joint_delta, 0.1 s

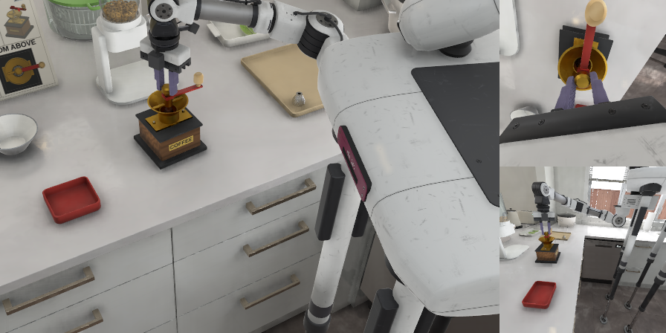R joints -8 101 -80 80 99 -101 -49, 622 435 188, -1 0 -100, -66 -75 0, 27. Torso joints 681. Camera -622 502 1116, 71 -16 -69, -18 -98 5

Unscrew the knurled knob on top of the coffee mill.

R501491512503486490212490
